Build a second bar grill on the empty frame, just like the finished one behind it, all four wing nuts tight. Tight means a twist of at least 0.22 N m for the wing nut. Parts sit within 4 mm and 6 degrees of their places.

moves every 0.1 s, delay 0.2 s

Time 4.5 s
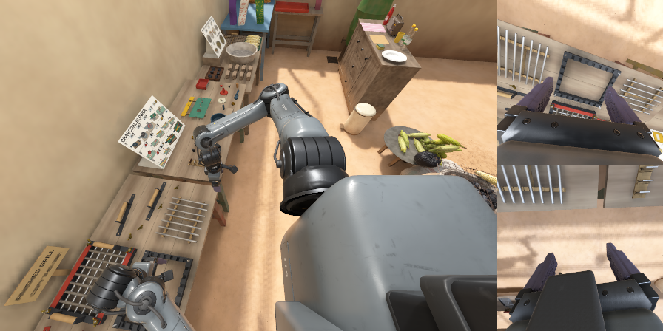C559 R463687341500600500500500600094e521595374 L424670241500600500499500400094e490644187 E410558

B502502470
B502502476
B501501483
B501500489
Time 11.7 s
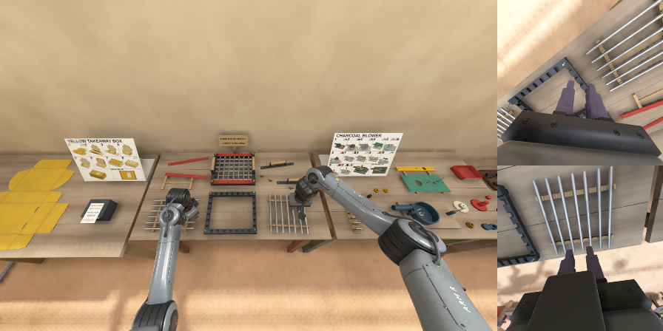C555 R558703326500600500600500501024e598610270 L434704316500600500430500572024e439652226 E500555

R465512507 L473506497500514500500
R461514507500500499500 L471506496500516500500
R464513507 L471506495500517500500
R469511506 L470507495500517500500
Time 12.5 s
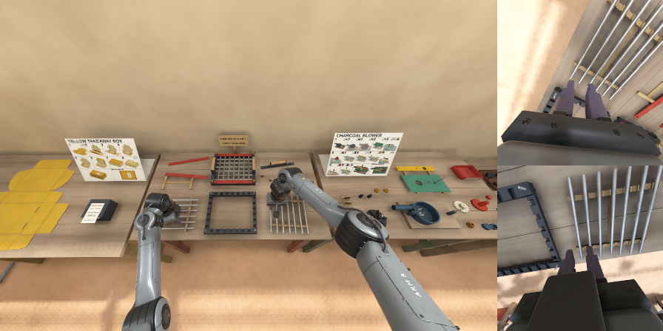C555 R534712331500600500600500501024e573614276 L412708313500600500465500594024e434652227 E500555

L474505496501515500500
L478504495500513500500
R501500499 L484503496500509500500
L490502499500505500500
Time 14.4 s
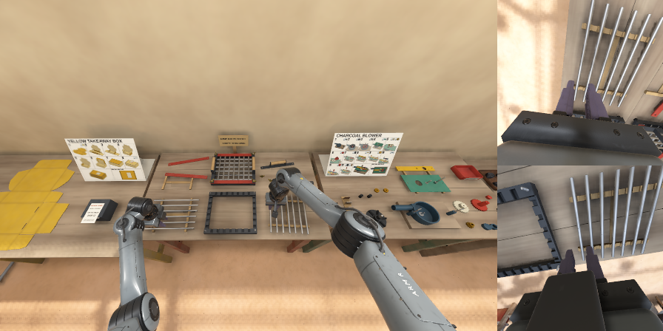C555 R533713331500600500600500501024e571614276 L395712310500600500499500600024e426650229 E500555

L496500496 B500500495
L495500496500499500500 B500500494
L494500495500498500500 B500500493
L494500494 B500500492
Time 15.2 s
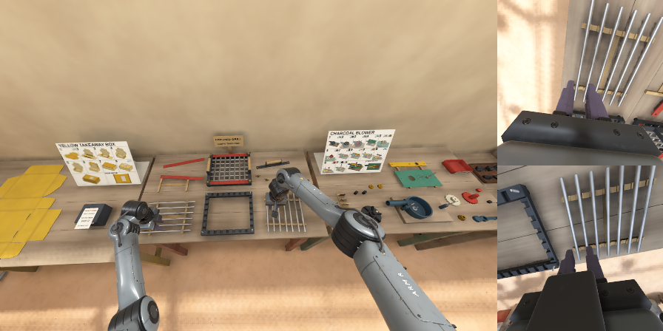C555 R534714329500600500600500500024e571615273 L392714305500600500496500600024e427653225 E500555

L491500491500498501500 B500500488
L490500489500497500500 B500500487
L489501489500497500500 B500500486
L489500489500497500500 B500500485
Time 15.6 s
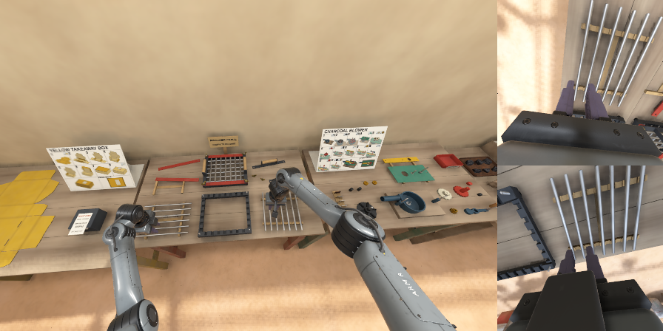C555 R534714329500600500600500500024e572615273 L388713302499600500494500600024e427653223 E500555

L489500488500497500500 B500500485
L489500487500497500500 B500500484
L488500485500497500500 B500500483
L488500485500496500500 B500500482
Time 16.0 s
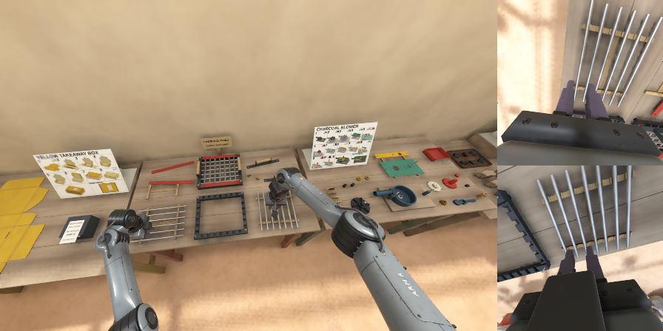C555 R535712328500600500600500501024e573613273 L384711294500600500487500599024e429651219 E500555

L488500485500496500500 B500500482
L487500484500496500500 B500500482
L487500483499496500500 B500500481
L487500482499496500500 B500500480
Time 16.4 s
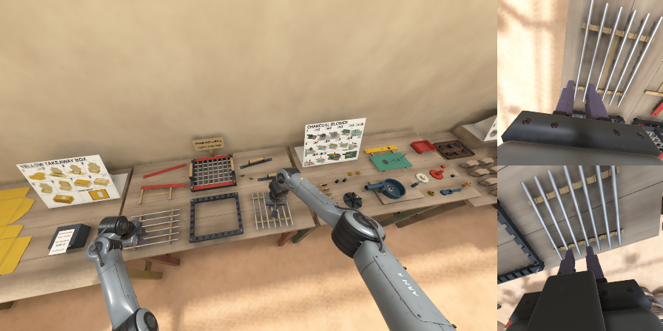C556 R532713327500600500600500500024e570615271 L376713289500600501484499599024e425654217 E500555

L487500482500496500500 B500500479
L487500481500496500500 B500500479
L487500481500496500500 B500500478
L487500480500496500500 B500500478
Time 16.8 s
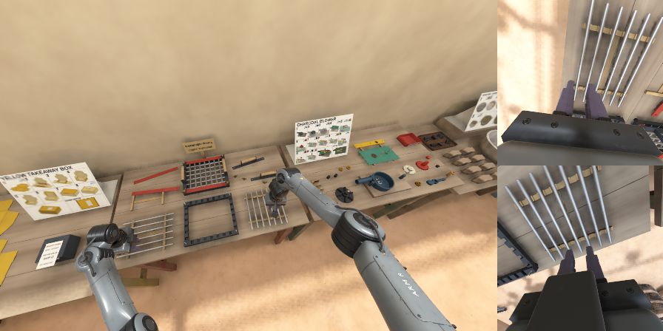C555 R531712331500600500600500499024e567613274 L368711285500600500478500598024e423653218 E500555

L487500479500496500500 B500500478
L487500478500495500500 B500500477
L487500478500495500500 B500500477
L488500478500496500500 B500500477
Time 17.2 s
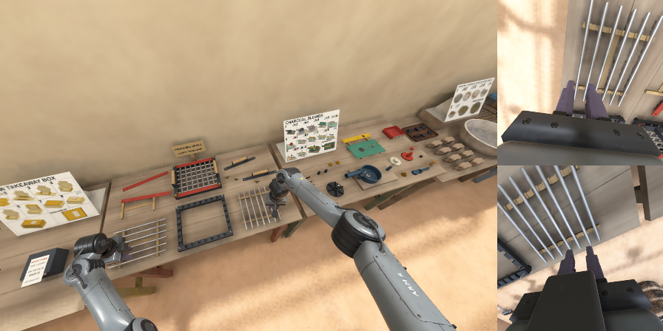C555 R531714327500600500600500499024e567615271 L362714273500600500472500596024e424656212 E500555

L487500477500496500500 B500500476
L488500476500495500500 B500500475
L489500476500495500500 B500500476
L489500476499495500500 B500500476
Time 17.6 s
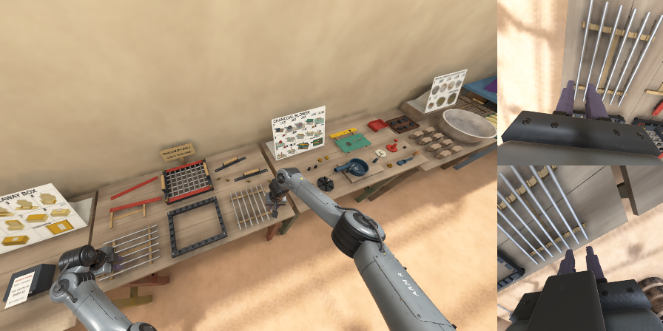C555 R533712332500600500600500500024e571613276 L359711267500600501465500594024e429653215 E500555

L489500475499495500500 B500500475
L489500475500495501500 B500500475
L490501475500495500500 B500500475
L490500474500495500500 B500500475
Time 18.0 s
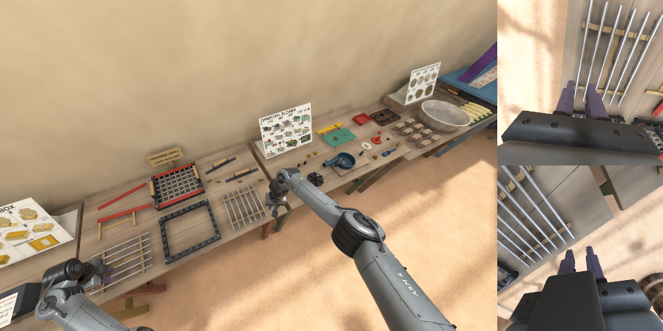C555 R533712332500600500600500502024e572614276 L356712254500600500457500590024e432654211 E500555

L491499475500495500500 B500500475
L492500474500495500500 B500500475
L492500474500495500500 B500500475
L492500474499495500500 B500500475
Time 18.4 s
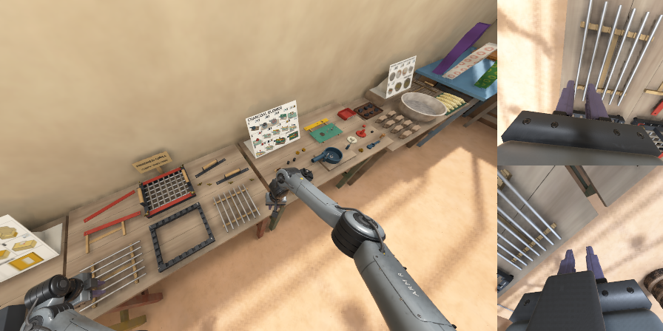C555 R534712330500600500600500498024e570613273 L349712246500600500452500588024e428654211 E500555

L493500474499495500500 B500500476
L493500474500495500500 B500500476
L494500474500496500500 B500500476
L495500475500496500500 B500500476
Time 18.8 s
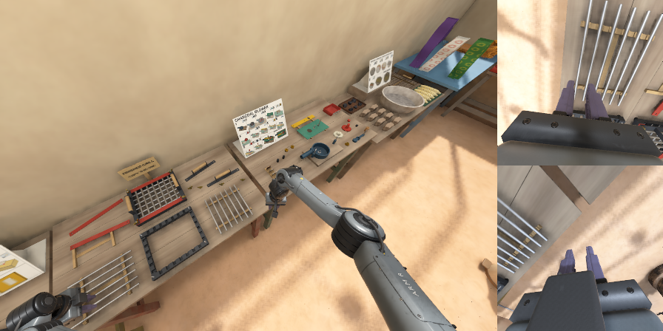C555 R529712329500600500600500501024e567613273 L344711230500600500444500583024e427654207 E500555

L495500474500495500500 B500500476
L495500475500495501500 B500500476
L496500475499495500500 B500500477
L497500475499496500500 B500500478
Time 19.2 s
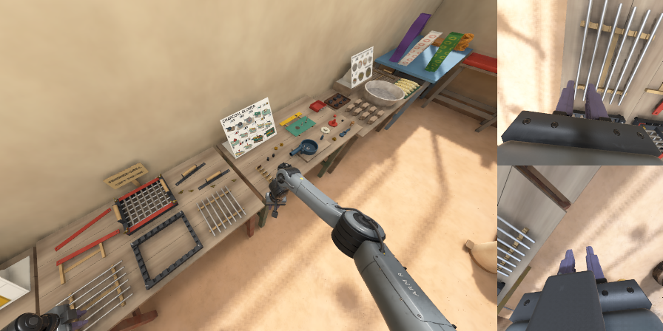C555 R538710332500600500600500500024e575611276 L349710222500600501439500579024e434653209 E500555

L497499476500496500500 B500500478
L498500477500496500500 B500500478
L498500478500496500500 B500500478
L499500477500496500500 B500500479
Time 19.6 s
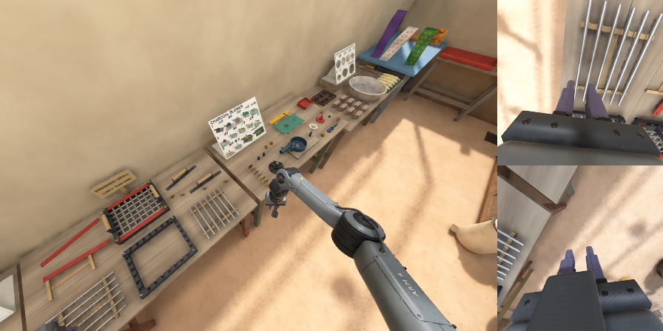C556 R532714328500600500600500500024e570615271 L342713207500600500434500575024e428656204 E500555

L499500478500496500500 B500500480
L499500479500496500500 B500500481
L499500479500496500500 B500500481
L500500479499496500500 B500500481
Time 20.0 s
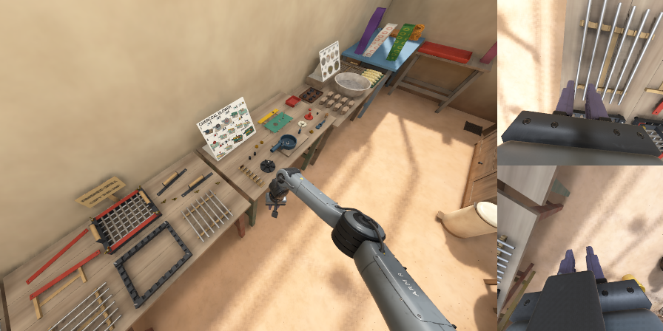C555 R534714331500600500600500499024e570615274 L341713201500600500429500571024e427656206 E500555

L500500480499496500500 B500500482
L500500481500497500500 B500500483
L500500482500497500500 B500500484
L501500483500497500500 B500500484
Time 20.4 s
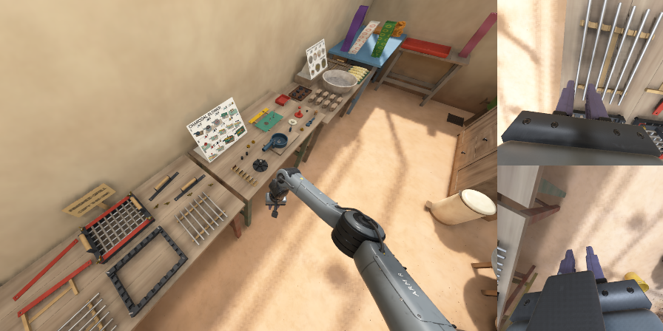C555 R530718330500600500600500502024e569619274 L342718187500600500424500565024e427660201 E500555

L501500484500497500500 B500500485
L501500485500497500500 B500500486
L501500485500497500500 B500500487
L501500486500498500500 B500500487
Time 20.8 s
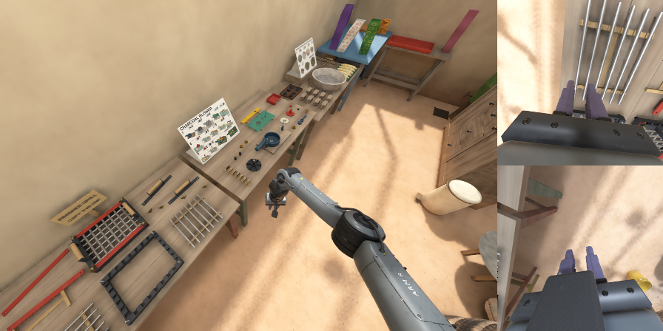C554 R534710333500600500600500500024e571611277 L342710185500600500422500562024e426652204 E500555

L501500488500498500500 B500500488
L501500489500498500500 B500500489
L501500489500498500500 B500500490
L501499490500498500500 B500500491
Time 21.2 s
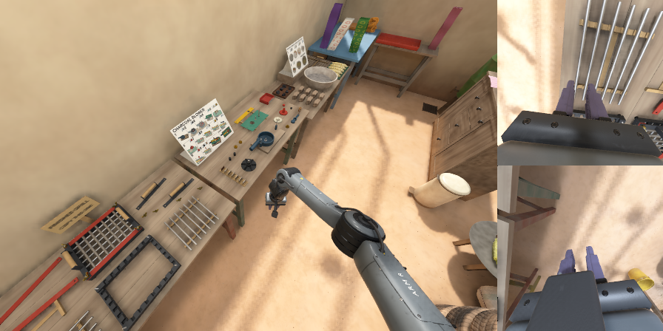C556 R532714329500600500600500501024e570615273 L343713173500600500419500559024e425655198 E500555

L501499491499498500500 B500500492
L501500492 B500500492
L502501493500499500500 B500500493
L501500494 B500500494
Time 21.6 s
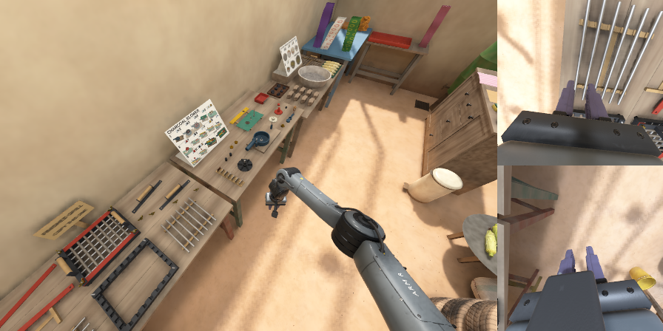C556 R532714329500600500600500501024e570615273 L343713169500600500417500556024e425655197 E500555

L500500495500499500500 B500500496
L501500496 B500500497
L501500497500499500500 B500500497
hold
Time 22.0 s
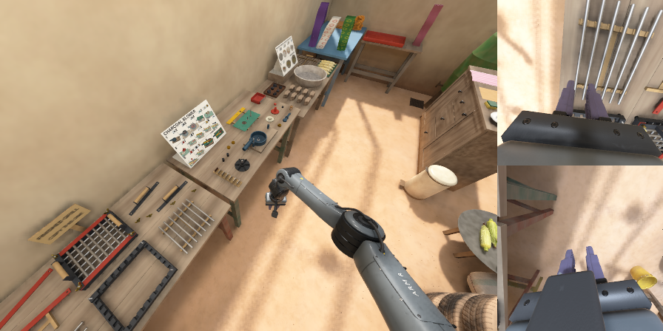C555 R532712331500600500600500500024e570613275 L343712169500600500417500555024e423654198 E500555

L500500499
hold
hold
hold
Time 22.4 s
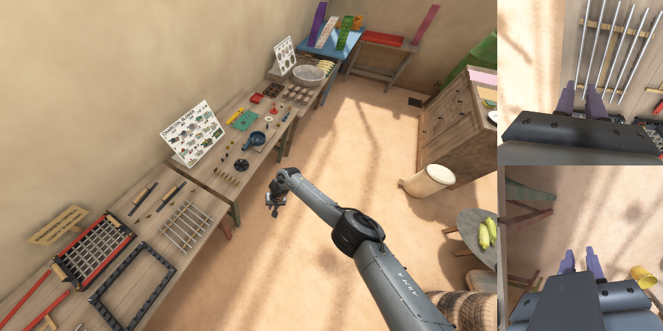C555 R532712331500600500600500500024e570613275 L343712168500600500416500555024e423654198 E500555

R500501500 L500501500
R500506500e500506500 L500506500e500506500
R500513500e500514500 L500513500e500514501
R500520499e500520500 L500520500e500520500
R500525500e497522500 L500525500e501521497
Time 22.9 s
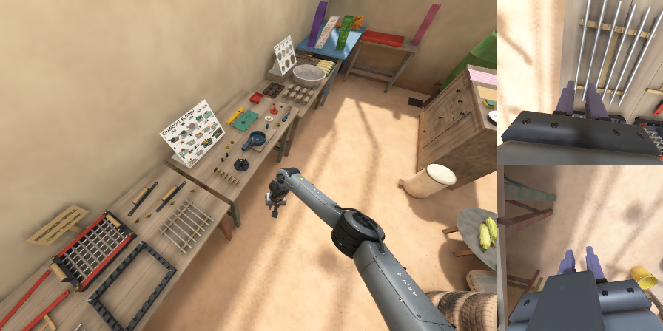C555 R532714331500600500600500500024e569614275 L343713168500600500416500555024e423654198 E500555

R500526500e496522499 L500526500e502521496
R500522500e499521500 L500522500e501520499
R500519500e501520500 L500519500e500520501
R500519501e501520500 L500519500e499520501
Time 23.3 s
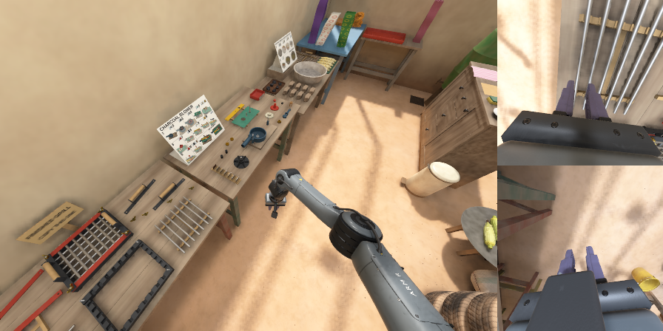C555 R531715331500600500600500500024e567615275 L341714169500600500417500555024e422655198 E500555

R500520500e501520500 L500519500e499520501
R500516500e503519501 L500516500e499520503
R500509500e504513501 L500509500e499515504
R500502501
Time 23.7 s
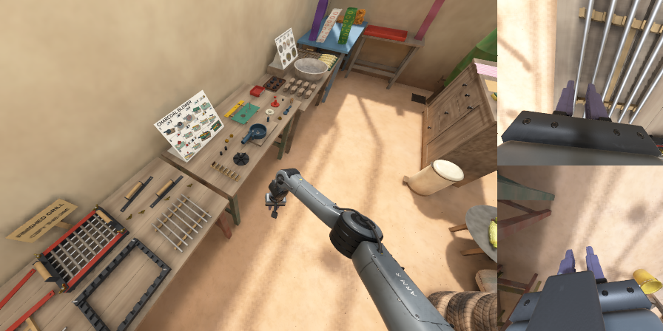C555 R532716331500600500600500501024e568616275 L344715167500600500416500554024e424656197 E500555

hold
hold
R500501499
hold
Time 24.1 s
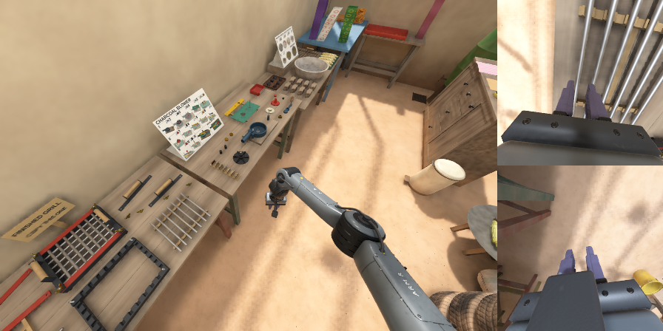C554 R534709338500600500600500500024e571610282 L344708175500600500416500555024e425650206 E500555

E509500
E530502
E562504
E594507
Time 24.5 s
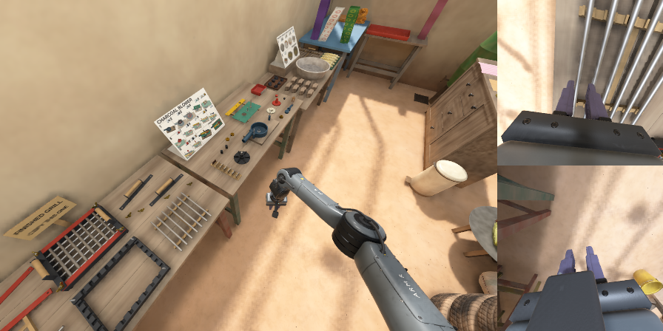C554 R535709337500600500600500499024e571610281 L344708177500600500417500556024e424650206 E500555

E622509
E639511
E646511
E641510
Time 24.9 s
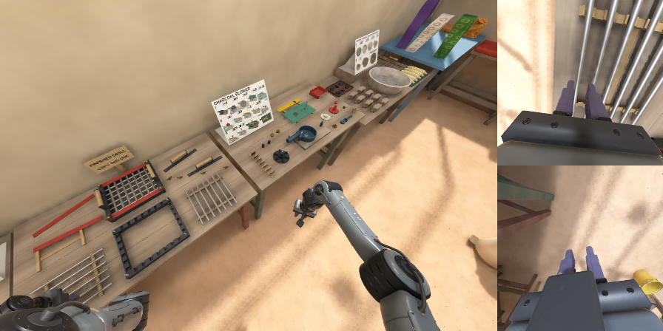C557 R571714315501600500594500466024e587615250 L337714226500600500440500580024e423656227 E525557

E624509
E597507
E562505
hold
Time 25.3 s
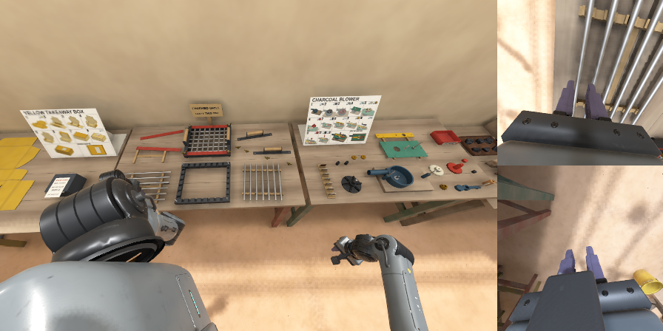C559 R601711262501600500557500418024e576612199 L360711326500600500498500600024e431653277 E559559

hold
hold
hold
hold
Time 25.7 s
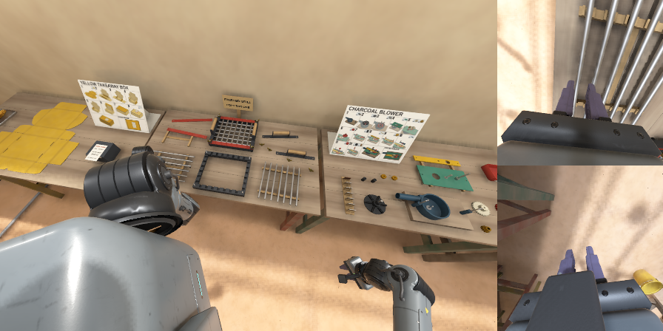C560 R600711241500600500539500408024e563612185 L377711353500600500518500598024e436653290 E568560

hold
L496502500
L491504499500499500500
L486507499500498500500
L485510499500498500500
L489511499
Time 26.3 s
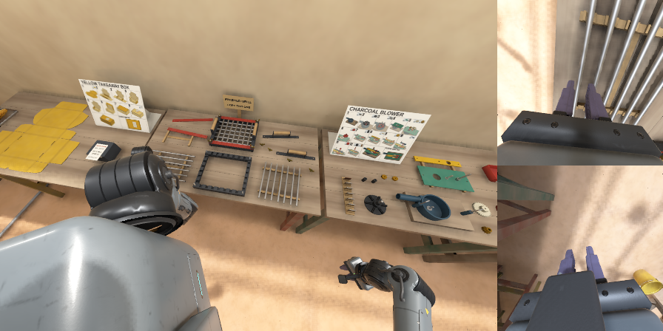C560 R600711241500600500538500408024e563612185 L375712353500600500517500598024e434653290 E568560

L494512499
L498512500
L499509500
L500505501
